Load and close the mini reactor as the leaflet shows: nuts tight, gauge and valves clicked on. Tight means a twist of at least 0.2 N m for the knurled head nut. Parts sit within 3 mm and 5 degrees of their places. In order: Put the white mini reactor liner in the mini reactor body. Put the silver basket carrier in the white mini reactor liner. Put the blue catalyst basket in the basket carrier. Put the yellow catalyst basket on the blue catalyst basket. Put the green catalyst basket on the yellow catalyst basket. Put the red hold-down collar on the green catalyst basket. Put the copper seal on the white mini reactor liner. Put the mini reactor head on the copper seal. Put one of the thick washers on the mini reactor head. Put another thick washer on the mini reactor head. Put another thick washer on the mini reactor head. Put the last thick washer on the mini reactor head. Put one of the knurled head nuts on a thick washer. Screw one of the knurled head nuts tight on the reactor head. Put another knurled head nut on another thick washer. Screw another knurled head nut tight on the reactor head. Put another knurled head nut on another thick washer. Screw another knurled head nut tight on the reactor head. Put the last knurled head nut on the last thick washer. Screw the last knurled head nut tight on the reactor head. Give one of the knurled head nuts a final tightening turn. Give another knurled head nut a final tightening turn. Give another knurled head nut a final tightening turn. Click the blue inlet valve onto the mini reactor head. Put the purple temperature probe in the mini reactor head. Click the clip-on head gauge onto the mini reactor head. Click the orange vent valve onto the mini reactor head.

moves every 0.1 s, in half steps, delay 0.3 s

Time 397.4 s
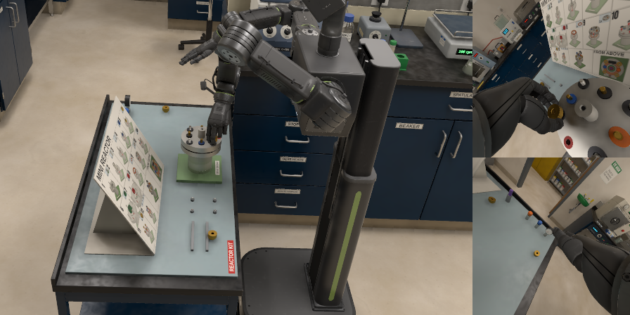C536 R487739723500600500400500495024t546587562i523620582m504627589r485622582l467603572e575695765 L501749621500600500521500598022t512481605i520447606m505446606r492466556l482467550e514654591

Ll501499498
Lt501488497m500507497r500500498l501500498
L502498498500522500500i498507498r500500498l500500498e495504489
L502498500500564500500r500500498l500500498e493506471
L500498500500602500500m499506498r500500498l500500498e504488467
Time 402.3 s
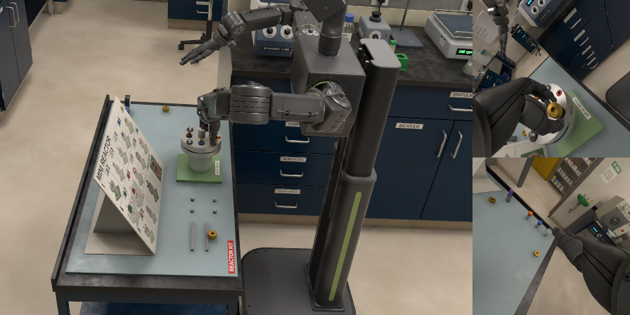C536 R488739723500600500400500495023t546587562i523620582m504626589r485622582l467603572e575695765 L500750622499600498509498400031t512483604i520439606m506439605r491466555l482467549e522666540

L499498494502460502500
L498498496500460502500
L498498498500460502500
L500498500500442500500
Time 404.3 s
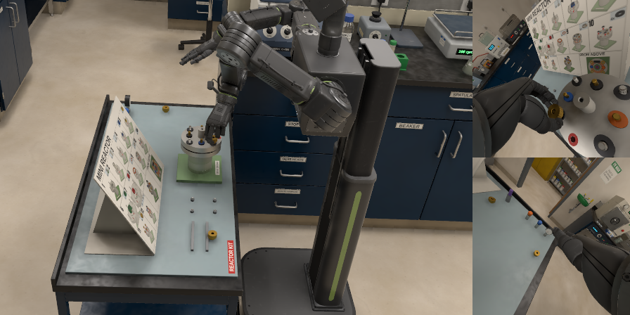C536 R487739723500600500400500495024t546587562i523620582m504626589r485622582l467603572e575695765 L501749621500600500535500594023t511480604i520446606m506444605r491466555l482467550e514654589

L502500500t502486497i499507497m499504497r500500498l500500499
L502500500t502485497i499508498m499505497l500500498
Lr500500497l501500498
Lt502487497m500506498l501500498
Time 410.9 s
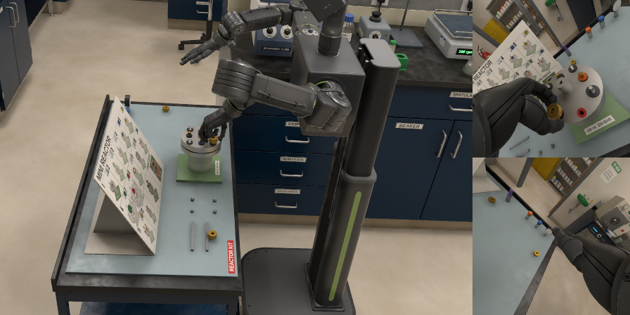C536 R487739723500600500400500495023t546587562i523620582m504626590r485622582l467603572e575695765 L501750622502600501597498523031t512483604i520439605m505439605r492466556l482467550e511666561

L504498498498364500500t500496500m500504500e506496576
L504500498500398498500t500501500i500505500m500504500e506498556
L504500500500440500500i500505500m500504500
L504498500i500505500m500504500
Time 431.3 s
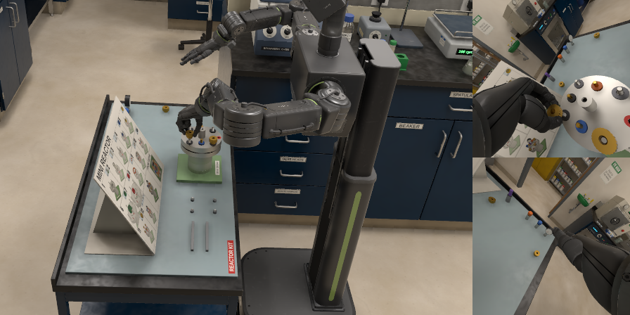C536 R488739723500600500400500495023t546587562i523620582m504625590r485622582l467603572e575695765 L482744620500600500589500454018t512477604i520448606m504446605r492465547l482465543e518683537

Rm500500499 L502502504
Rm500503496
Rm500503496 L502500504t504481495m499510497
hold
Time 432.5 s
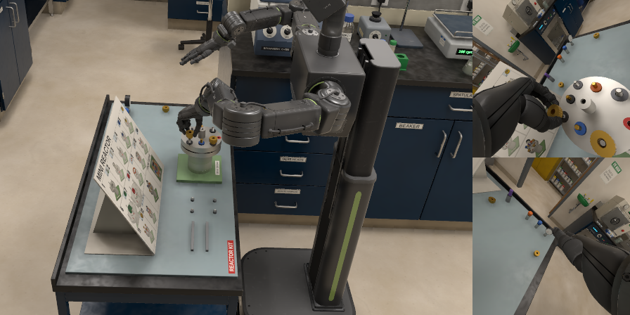C536 R487739723500600500400500495024t546587562i523620582m504626589r485622582l467603572e575695765 L482745621500600500589500454018t512478605i521449605m506445606r491464547l482465543e518683538

Rm500499500
Rm500503496
hold
hold
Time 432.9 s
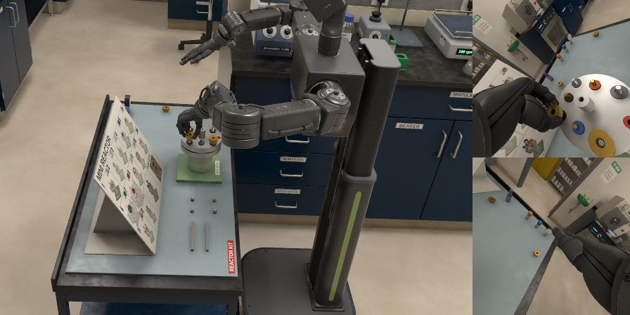C536 R487739723500600500400500495024t546587562i523620582m504626589r485622582l467603572e575695765 L482748621500600500589500454018t513478605i521449605m505446605r491464547l482465543e517685538

Rm500503496 L504504498500544498500
Rm500499500 L506504497498588498500
Rm500502497 L506504495500618498500
Rm500503496 L506502495502624500500
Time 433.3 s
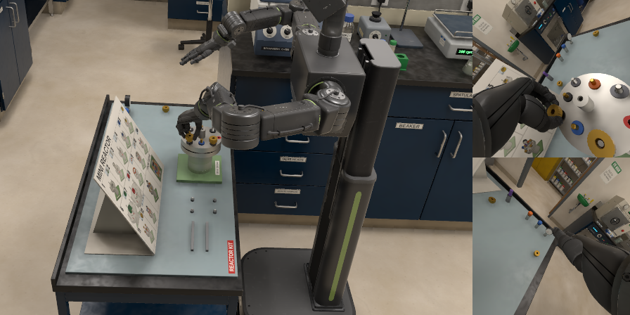C536 R488739723500600500400500495024t546587562i523620582m504626589r485622582l467603572e575695765 L482748621500600500589500454018t512477605i521449605m505446605r491464547l482465543e517685538

L502502496504628502500
L502502496504634502500
Rm500503496 L502502496506640501500
L504502496506646499500
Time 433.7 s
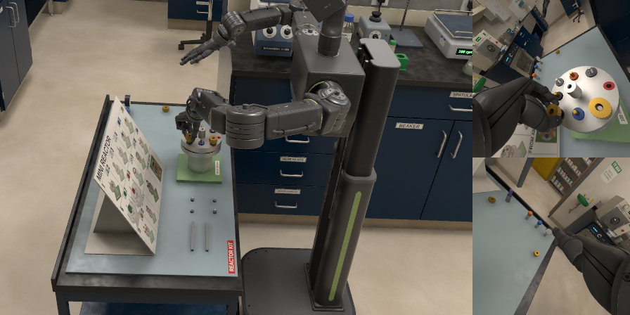C536 R487740723500600500400500495023t546587562i523620582m504626590r485622582l467603572e575695765 L483748621501600498547497412017t512476604i521448605m505445605r491464547l482465543e520683535

L504502498506648497500e448546576
Re498500500 L504502498504648498500t502483495e442506599
L502500498504620498500t501492498i498505499m500505499e452480592
Re498500500 L502498500502576498500t500499500i500499500m500499500e467470568
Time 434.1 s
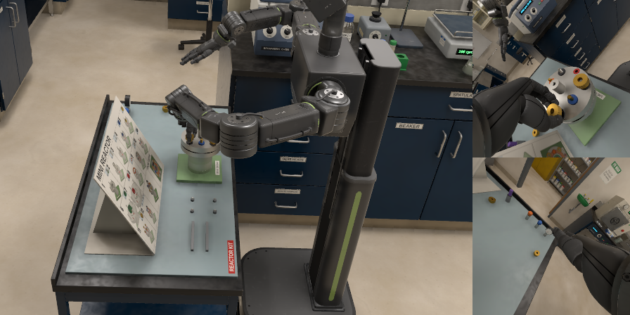C536 R488739723500600500400500495023t546587562i523620582m504626589r485622582l467603572e575695765 L482748620499600498473498404017t513476604i521448605m505445605r491464547l482465543e517692538

L500498502502508498500t500501500
L500500500500442500500t499501500i500498500m500498500e518476466
L500498500500394500500t499501500i500498500m500497500
L502498498500368500500t499502500i500497500m500496500e548456422
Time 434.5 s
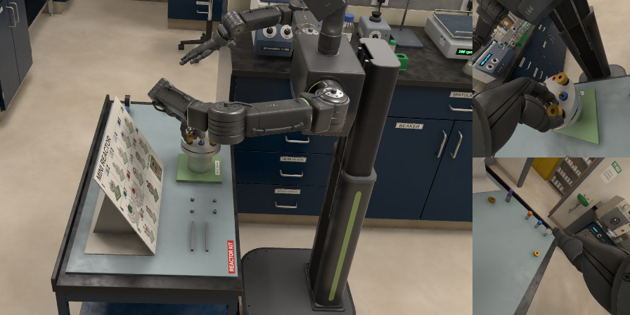C536 R487740723500600500400500495024t546587562i523620582m504626589r485622582l467603572e575695765 L482748621500600500424500435020t515478605i521447606m505445605r491464547l482465543e509691551

L502498498502358500500t499504500i500492500m500495500r500501503l500501503
Rm500499500 L500498500502356502500t499503500i499492499m500497500e544396465
Rm500503496 L502496502504374502500i499496500r501503504l501502503
L504494502506406501500i499500500r501502503l501501504
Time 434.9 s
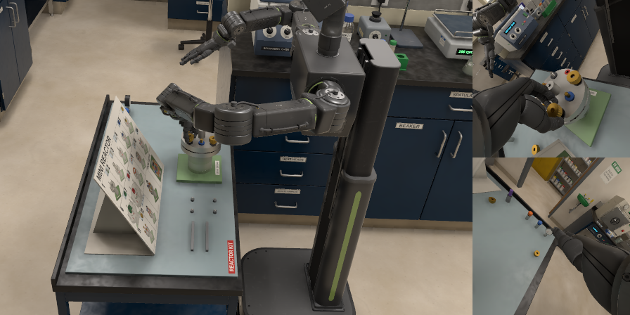C536 R488739723500600500400500495024t546587562i523620582m504626589r485622582l467603572e575695765 L482749621500600498468498405026t514480605i521443606m505441605r491464547l482465543e513687544

L504494502506434501500r500501503e515380561
Rm500503496 L504496498504450500500e511386581
L504498496502456498500r500500502l500500501e507416568
Rm500499500 L506498495500456498500l500500501
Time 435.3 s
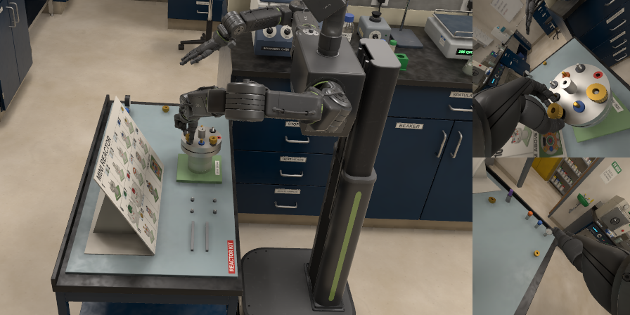C536 R488739723500600500400500495024t546587562i523620582m504626589r485622582l467603572e575695765 L482749621500600499533499405032t513483605i520438606m505439605r492467552l482467548e519670542

Rm500503497 L506498497500456498500
L502498498500434500500r500499501e490584443
L498498496500402502500
Rm500500499 L496496496500374504500
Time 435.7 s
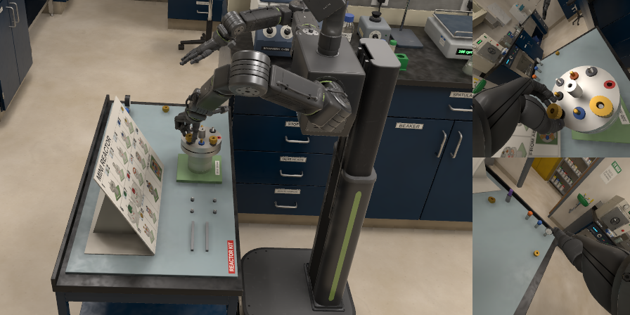C536 R488740724500600500400500495023t546587562i523620582m504625591r485622582l467603572e575695765 L482749621501600499555499416032t513483605i520438606m505439605r492467554l482467550e520656551

Rm500500499 L496494498501358506500e456544543
Rm500500499 L498494500503354506500e454502592
Rm500503496 L500496502500354504500e458458635
Rm500503496 L502496498498354502500e473432662
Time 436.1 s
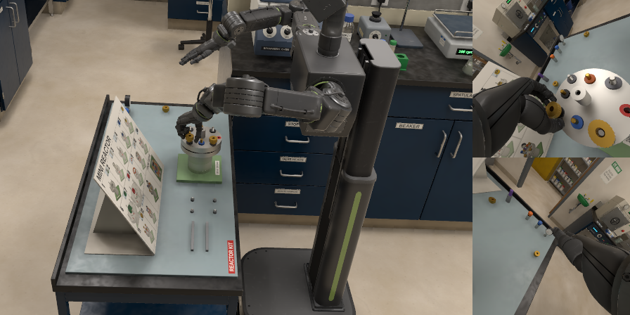C536 R487739723500600500400500495024t546587562i523620582m504627589r485622582l467603572e575695765 L482749620502600499589498455032t513483605i520438606m505439605r492466555l482467550e518668544

L504498496498352500500t500498500i500502500m501501500e491422678
L504496496496352502500t500494500i500506500m501505500e507428676
L504496496496352502500m500505500e506462648
L504496498498384502500t500497500i500506500m500505500
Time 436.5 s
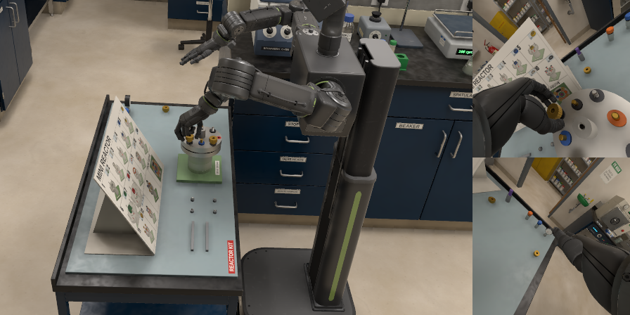C536 R487739723500600500400500495024t546587562i523620582m504626589r485622582l467603572e575695765 L482749621501600501594498533032t513483605i520439606m505439605r492466555l482467550e511665561

L504496500498428500500t500500499i500506500m500505500
Li500501500m500505500
Lt501492499i499503499m500502499
Lt501484497i499506498m500503498r500500498l500500498
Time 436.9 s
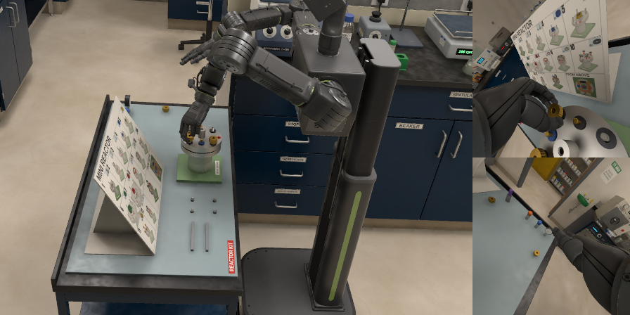C536 R488739724500600500400500495024t546587562i523620582m504626589r485622582l467603572e575695765 L482748620500600500548500588023t513479605i520444606m505444605r492466555l482467550e512657584

Rm500499500 Lt501484496i499506498m500503498l501500498
Rm500503496 Lt501485496i499508498m499505498r500500497
Lm499506498l501500498
Lt501487497r500500498
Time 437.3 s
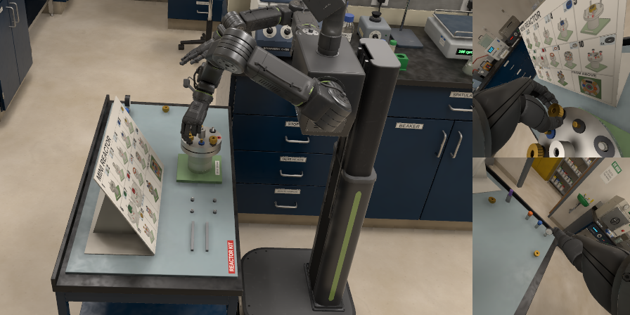C536 R488739723500600500400500495023t546587562i523620582m504626589r485622582l467603572e575695765 L482748620500600500540500592020t513478605i520445606m506446605r492466554l482467549e511658587

Rm500503496 Li499509497r500500498l500500498
hold
Rm500499500 L502498496r500500498l500500498
Rm500503497
Lr500500498l500499498
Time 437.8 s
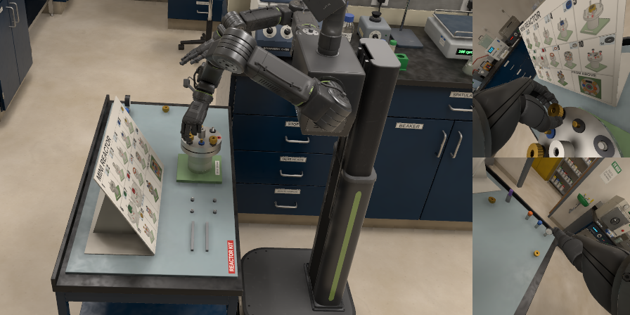C536 R487739723500600500400500495024t546587562i523620582m504626589r485622582l467603572e575695765 L482748620500600500540500592019t512478605i520446606m505447605r492466551l482467546e511658587

hold
Rm500500499
Rm500500499 L502498498t502485496r499499499l500499499
Rm500500499 L502498498500512502500
Rm500503496 L500498498502552502500t502484495e515476490
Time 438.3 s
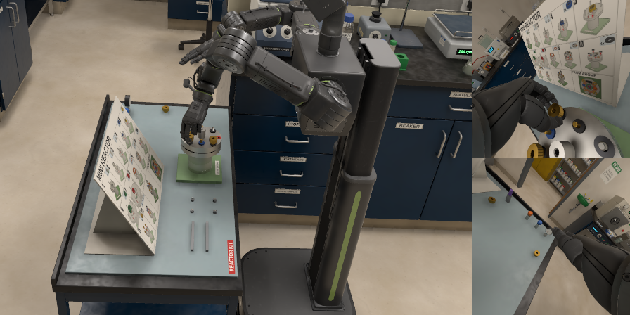C536 R488739723500600500400500495025t546587562i523620582m504628587r485622582l467603572e575695765 L482748620500600500540500592019t512478605i520446605m505447605r492466549l482466544e511658587

Rm500503496 L500498498502596500500t501485496r500499499
L500498500500628500500e512484422
L502498500500642500500t502483495i498509498r500499499l500499500e501514377
L502500500500646500500t502481494i498510497m500506498e500540351
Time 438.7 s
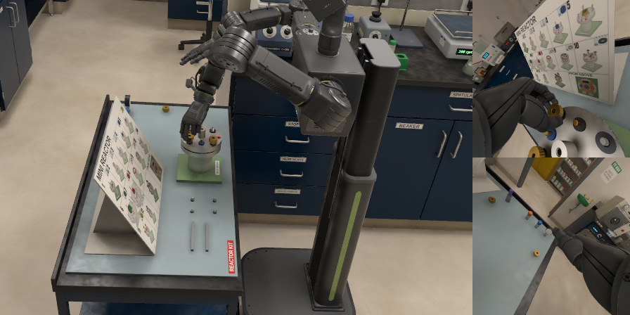C536 R487739723500600500400500495023t546587562i523620582m504626589r485622582l467603572e575695765 L482748620500600500552500585019t512478605i520446605m505447605r491465548l482465543e512657586

L502500500502646500500t503480494r500499500e510554334
L502498502502646502500e522566335
L504498500502648502500e532572348
L504500500502648502500e537562375
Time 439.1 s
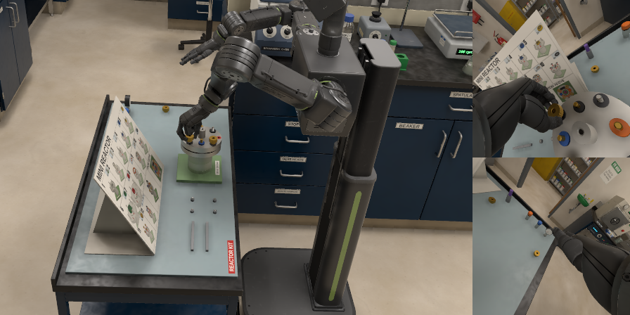C536 R487739723500600500400500495024t546587562i523620582m504626589r485622582l467603572e575695765 L482748620501600500597499526019t512478605i520446606m505447605r492464547l482465543e513656571

L506500499502642502500e532532420
L504500500502624502500e522500463
Rm500499500 L502498500504606504500t502482494i498513496m501508497e510510479
Rm500503496 L500498502504594504500e501556468
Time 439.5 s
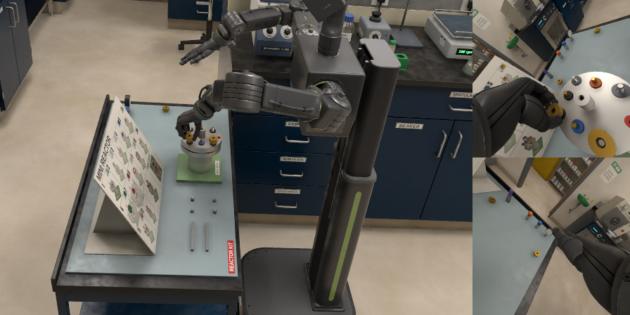C536 R487739723500600500400500495024t546587562i523620582m504626589r485622582l467603572e575695765 L482749621502600499585498448018t512477605i520445606m504447605r492464547l482464543e517666547

L500500500504600502500e490610463
L502500500502616500500
Rm500503496 L504500498504632498500
Rm500499500 L506498497504642498500
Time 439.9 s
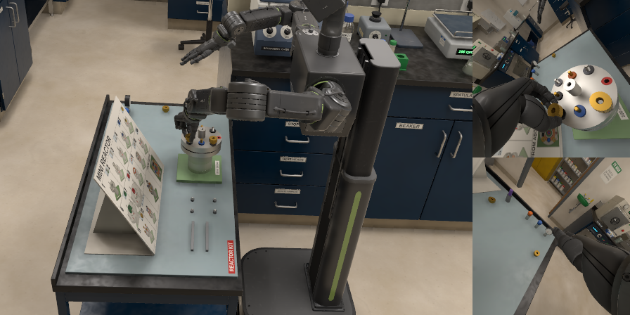C536 R488739723500600500400500495023t546587562i523620582m504625590r485622582l467603572e575695765 L482749621500600498541499409018t512477605i520446606m506447605r492464547l482464543e520669541

Rm500502497 L506498497504648498500e450564572
Rm500503496 L506500497504648498500t502483495i499510497m499506498e444518599
L506498497504618498500t501492498i499505499m500503499e454492592
Lt500501500i499500500m501500500e474478559
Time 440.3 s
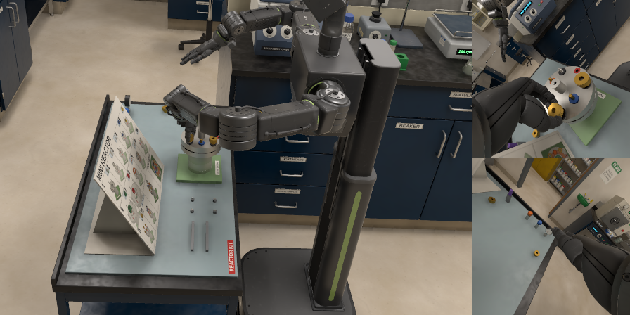C536 R488739723500600500400500495023t546587562i523620582m504625591r485622582l467603572e575695765 L482749621500600498472498404018t513477605i520446606m506447605r492464547l482464543e516688540

Rm500503496 L504498498500500500500t500501500i500499500m501499500
L504498498498436502500t500501500i500498500m500498500e522474459
L504500498498390500500t500501500i500498500m500498500e541464429
L502498498500366500500t501503500i500496500m500496500
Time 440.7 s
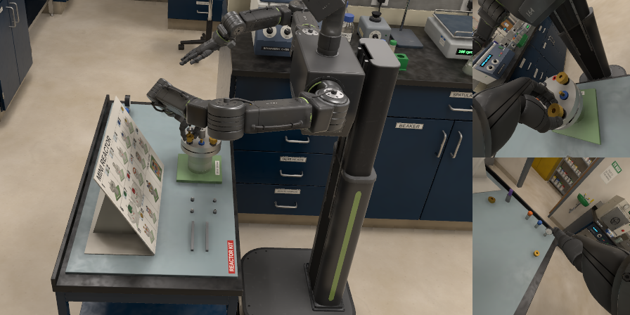C536 R487740723500600500400500495023t546587562i523620582m504626590r485622582l467603572e575695765 L482749621500600501423501436021t513479605i520445606m506446605r492464547l482464543e509689552

L502498498502356500500t501505500i500495500m500494500r500502502l500502502e550428440
L500496502502354502500t500502500r500502503l500501502e542382483
L502496502504378502500r500502506l500501503
L504494502506412501500m499500500
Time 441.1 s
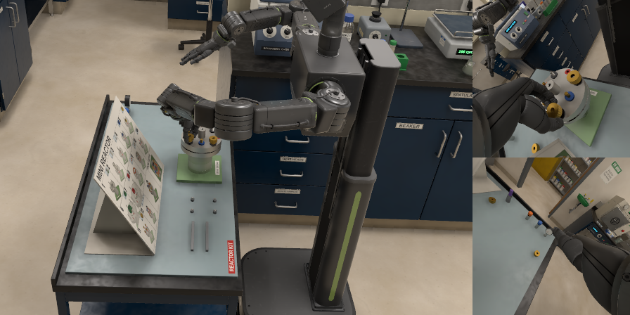C536 R488739723500600500400500495023t546587562i523620582m504626589r485622582l467603572e575695765 L482749620500600498469498405027t513481605i520441606m506442605r492464547l482465543e513684544

L504494498506442501500l501502503
L502496496502456502500r500500502l501502503e512412569
L503498494500462500500l501501503e508434559
Rm500499500 L506498497500466498500r500500502e505468530
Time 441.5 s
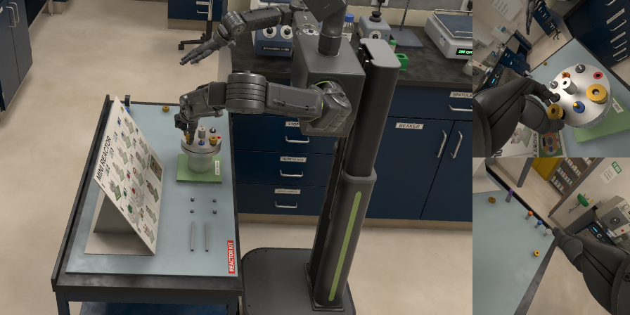C536 R488739723500600500400500495024t546587562i523620582m504626589r485622582l467603572e575695765 L482749621500600499532499405032t513483605i520438606m505438605r492466553l482466546e519666544

Rm500503496 L506498499502466498500
L504498500502466500500
L502500498502452500500
Rm500503496 L500500496500420502500e484588449
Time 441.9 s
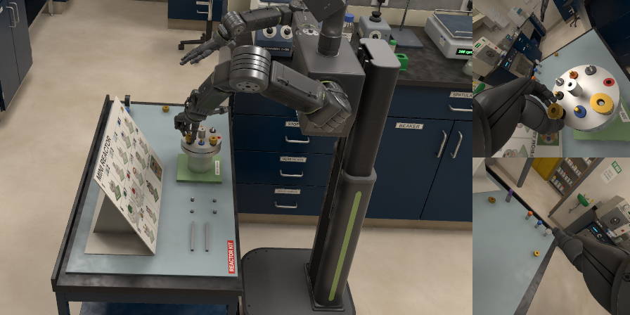C536 R487739723500600500400500495023t546587562i523620582m504625591r485622582l467603572e575695765 L482749621500600499551499414032t513483605i520438606m505439605r492467555l482468550e520654553

L498498498500388502500
Rm500499500 L496494498500364504500e460558524
Rm500503497 L496494498502356504500e453520571
L500496500500354504500e454476618
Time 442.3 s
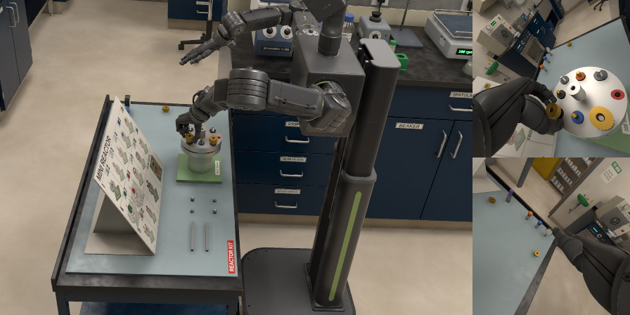C536 R487739723500600500400500495024t546587562i523620582m504626589r485622582l467603572e575695765 L483749621502600499575498434032t513483605i520438606m505439605r492467556l482468550e519663545

L502498500500354502500e466442653
Rm500500499 L504498498498354502500e482426671
Rm500500499 L504498496496354500500t500495500i500507500m500505500e501422679
Rm500500499 L504496496496352500500t500494500e512442666
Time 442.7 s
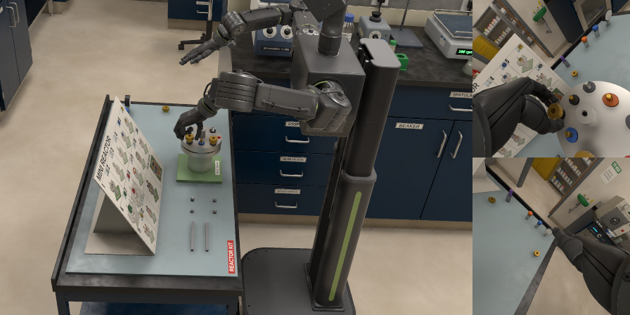C536 R487739723500600500400500495024t546587562i523620582m504628587r485622582l467603572e575695765 L482749621501600501600499505032t513483605i520438606m505439605r492467556l482468550e513669552

Rm500503496 L504494496498368502500t500494500i500508500m500505500
Rm500503496 L504496498498410502500t500499500i500508500m500505500
Li500504500m500505500
Lt501497500i500504499m500501500
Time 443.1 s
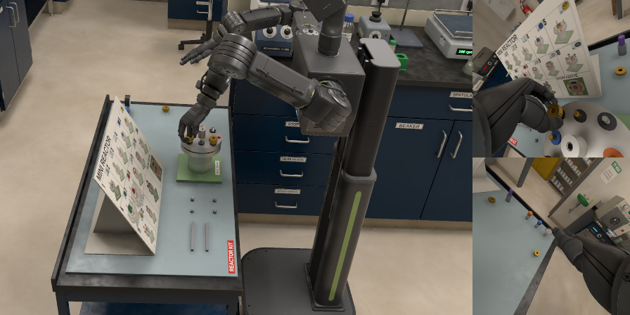C536 R488739723500600500400500495023t546587562i523620582m504626590r485622582l467603572e575695765 L482749620501600501566499575024t512480605i520444606m505443605r492467556l482468550e511658578

L504498500500494500500t501489498i499506498m500502499r500500499
Lt502482495i499508497m500505497r500500498l500500498
L504498500t503478493i498511496m500508496r500500497
Lm500509496l501500498
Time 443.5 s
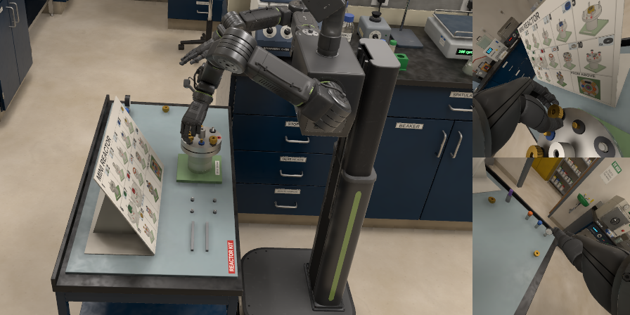C536 R487739723500600500400500495024t546587562i523620582m504626589r485622582l467603572e575696765 L482749620500600500541500591021t511481605i520448606m505446606r492467556l482468550e512658586

L502498498500502500500t502481494i497512496r500500498l501500498
L502498498500536500500r500500498e507484491
Rm500499500 L502498496500580500500r500500498l500500498
Rm500503496 L504498496500618500500e513478434
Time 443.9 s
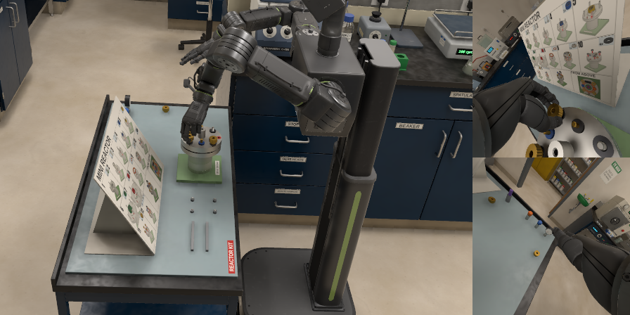C536 R487739723500600500400500495024t546587562i523620582m504626589r485622582l467603572e575696765 L482749621500600500541500591018t512478605i521448606m505446605r492467553l483468548e512658587

L504498498500636500500r500500498l500500498e504502391
L504498498500644500500e503524361
Rm500503496 L504498500500646500500t501480494m500507497r500500498l500499499e507546342
L504498500502646500500e518562335
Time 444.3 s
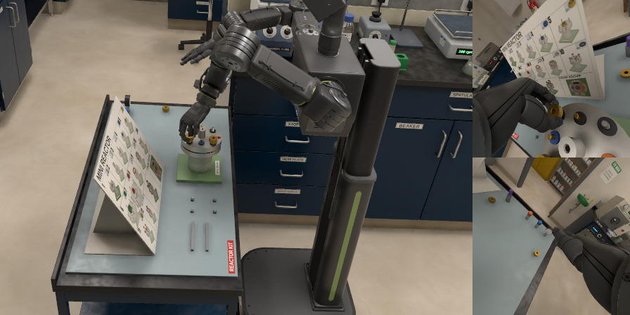C536 R488740723500600500400500495023t546587562i523620582m504625590r485622582l467603572e575695765 L482749620500600500575500567019t513478605i520448606m505447605r492467551l483468545e513655583

Rm500499500 L504498498502646502500e529572340
Rm500503497 L506500497502646502500e535568361
L506500495500646502500t501481494m499508497r500499499l500499499e535546400
L506500495502632502500
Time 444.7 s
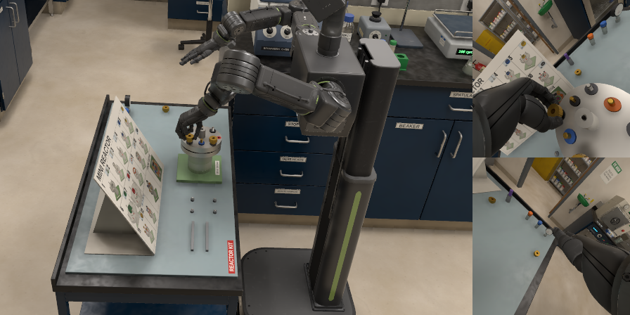C536 R487739723500600500400500495024t546587562i523620582m504626589r485622582l467603572e575696765 L482749621502600500600498493018t512478605i520448606m505446605r492467549l482467544e514660560

Rm500500499 L504498496504612502500e514490484
Rm500500499 L500498498504592504500t501484495m500511496r499499499l500499499
Rm500500499 L498498498504588504500
Rm500503496 L500498498502600502500
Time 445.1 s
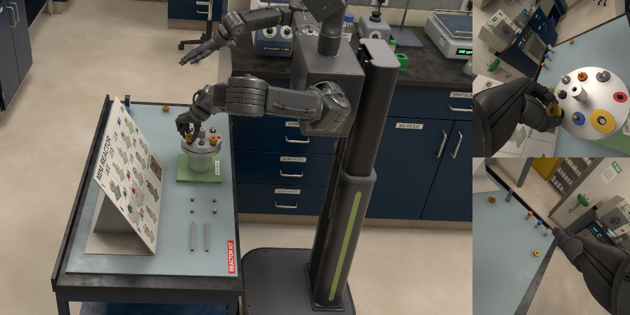C536 R487740723500600500400500495025t546587562i523620582m504628587r485622582l467603572e575696765 L482749621502600498566497425018t511476604i520447606m505444605r492466548l482466543e519667543

Rm500503496 L502498496504616500500t502482495m500509497r500499499
L502498496504632498500e467612512
L502498498504642496500
L504498498504646498500e448560576
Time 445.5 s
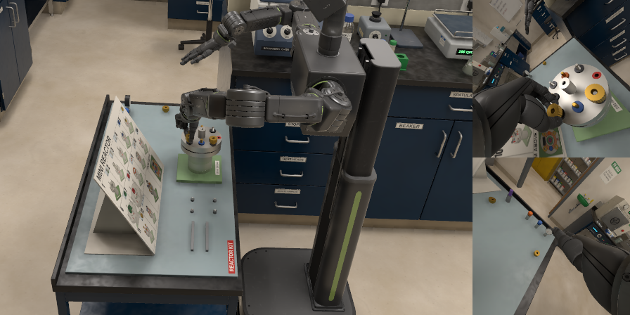C536 R488739723500600500400500495023t546587562i523620582m504626589r485622582l467603572e575695765 L482749621499600498521498402018t512477605i520447606m505446605r491465547l482465542e519673540

L504498498504640496500t500487496i498510497m500507497e448524594
L504498498504602496500t500495499i500503499m500502499
L504498500502552498500t501500500i500499500m500499500
L504498500502480498500t500501500i500498500m500498500e505488491
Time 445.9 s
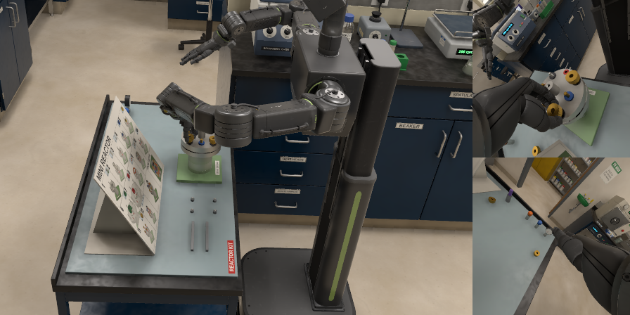C536 R488740723500600500400500495024t546587562i523620582m504626589r485622582l467603572e575695765 L482749621499600499447498415018t512477605i520447606m505446605r492464547l482465542e513688544

L502498498500420500500t500501500i500498500m500498500
L502498498500380500500t500501500i500497500m500497500e544462425
Rm500499500 L502498498500362500500t500504499i500494499m500495500r500501501l500500501
Rm500503496 L502496498502358500500i499493499m500495500r500501503l500501503e548420446
